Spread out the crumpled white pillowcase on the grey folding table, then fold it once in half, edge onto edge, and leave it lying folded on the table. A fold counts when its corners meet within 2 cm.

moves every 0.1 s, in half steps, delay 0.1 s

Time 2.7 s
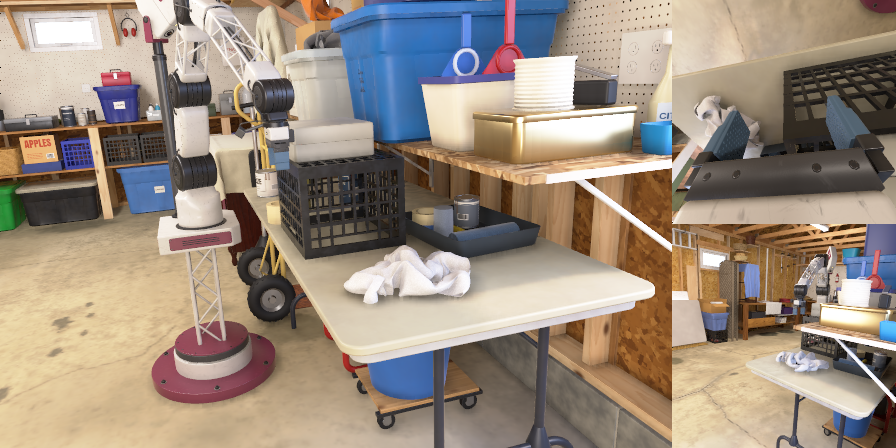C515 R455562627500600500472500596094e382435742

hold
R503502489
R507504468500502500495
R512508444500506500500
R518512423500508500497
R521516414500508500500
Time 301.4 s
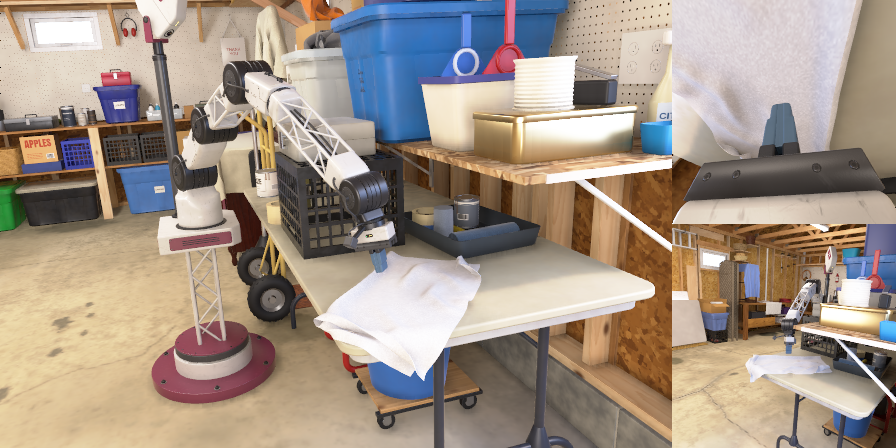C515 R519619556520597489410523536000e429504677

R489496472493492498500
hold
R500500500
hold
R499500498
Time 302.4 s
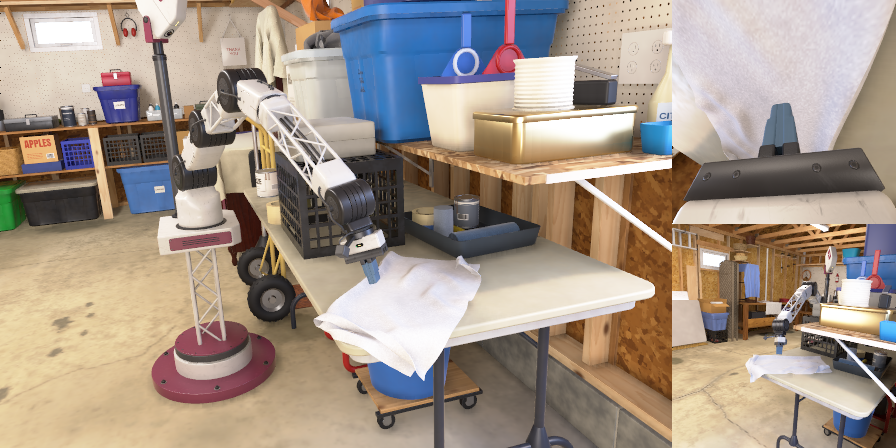C515 R514622540528594481409532526000e425512669

R487526433488492487500
R491526452491496490500
R497528478
R500526492
R499528498
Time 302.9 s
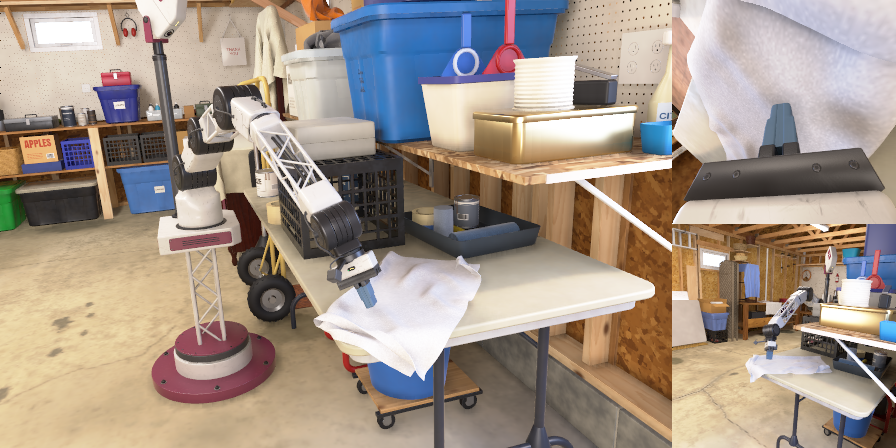C515 R512629527536590476411541519000e423521663

R500518500
R497508503
R485508511505504503500
R473510521510510505500
R465510528511514507500
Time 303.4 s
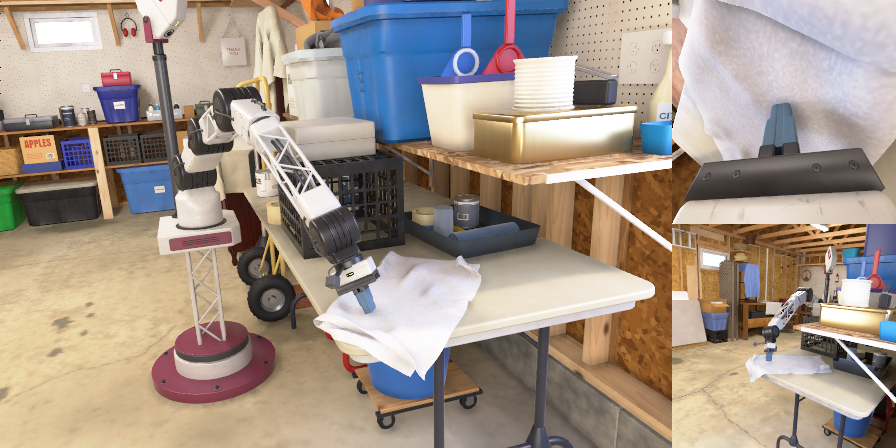C515 R510632529535591477411540522000e422520664

R460510533513516508500
R459510536514518510500
R459510538514518510500
R463510541514518510500
R463508541514518510500
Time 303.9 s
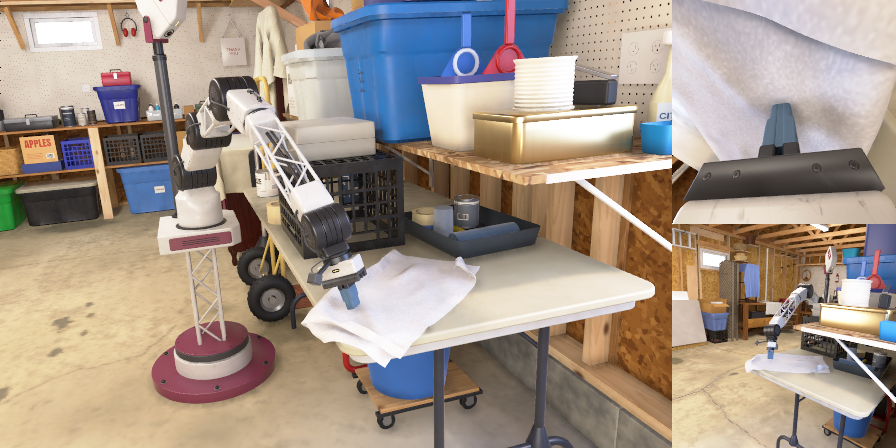C515 R500632538526595483413530540000e420511667

R467508542512518511500
R469508543512518511500
R471508547512518511500
R473508546512518511500
R475506548512518513500
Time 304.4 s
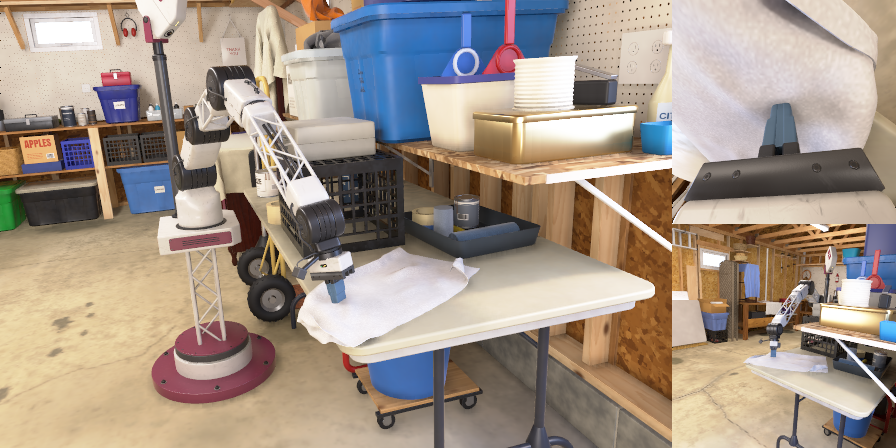C515 R492633549515598490420518557000e418503672

R476506551511518513500
R481506552510520512500
R483506552510520512500
R486506548510516512500
R490506541507514508500
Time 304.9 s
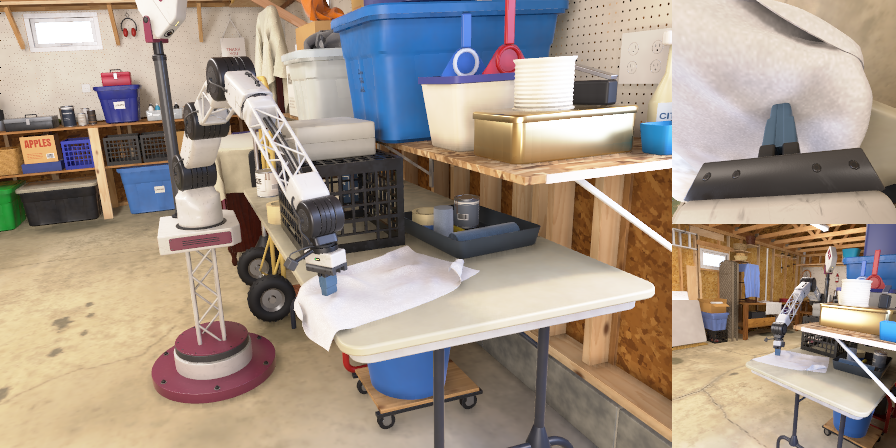C515 R487633562503600497430504571000e418497677

R493506525504508505500
R497502509
R499486503503500501500
R501466502
R508454506502496499500
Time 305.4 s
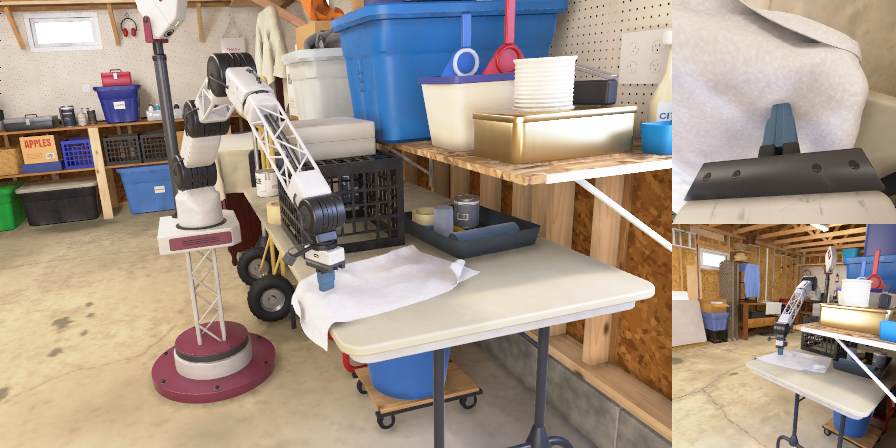C515 R486631567500600500433500574000e418494679

R517458516502490499500
R532472528502480499500
R541482537503470497500
R547490544505466496500
R549490543505466496500
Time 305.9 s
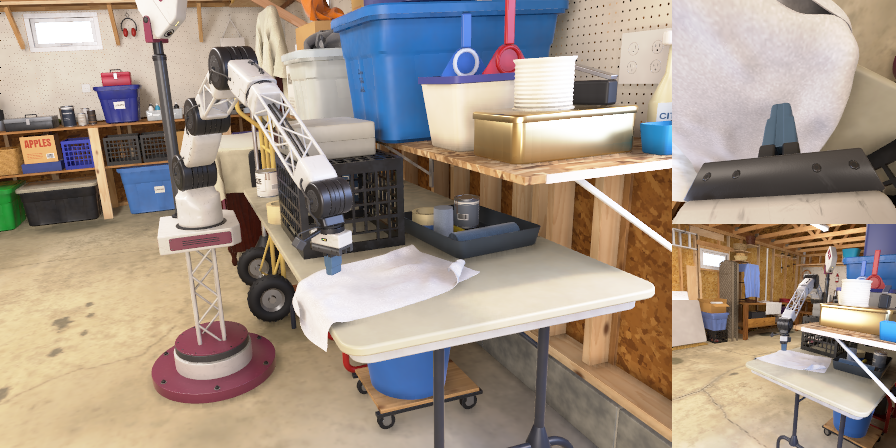C515 R493623573501600502421500561000e421490684

R550492545504468499500
R548492546504468499500
R547492544505468496500
R544492541505470496500
R535494533504476499500
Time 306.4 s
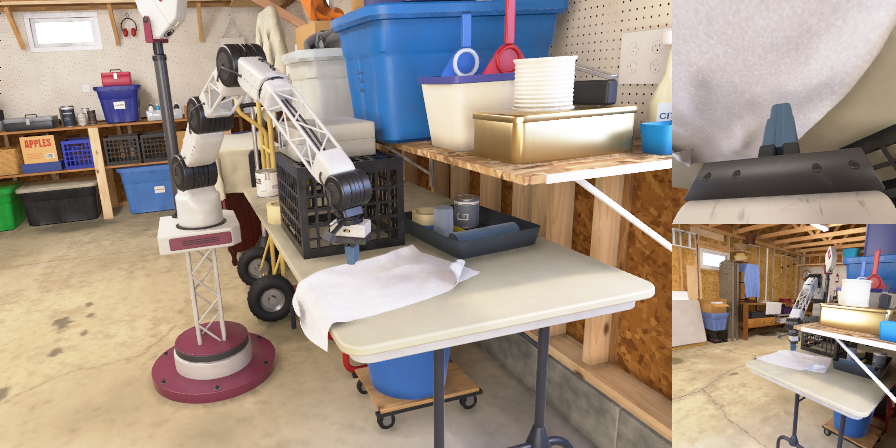C515 R506621585502600507406500534000e427489689

R524496522502482499500
R512498511
hold
R500500500
hold
R501502502
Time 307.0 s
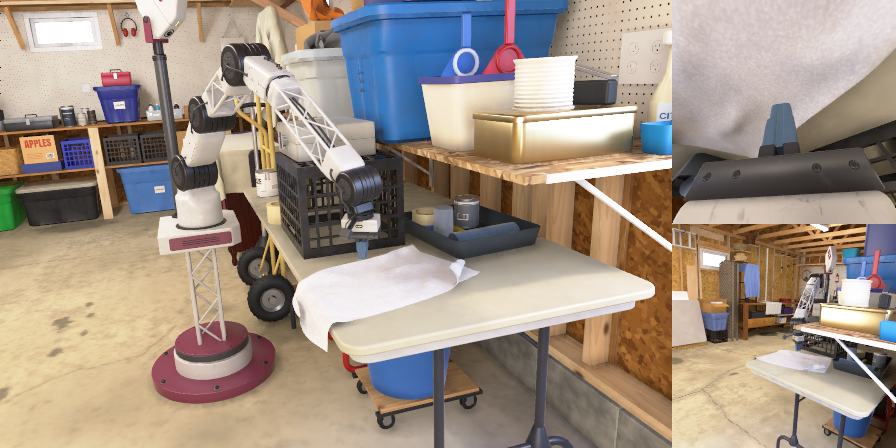C515 R511620589502600509403500524000e429488691

R499514509496500501500
R495528516490500501500
R494536521488500502500
R495538518490500503500
R495536512494500502500
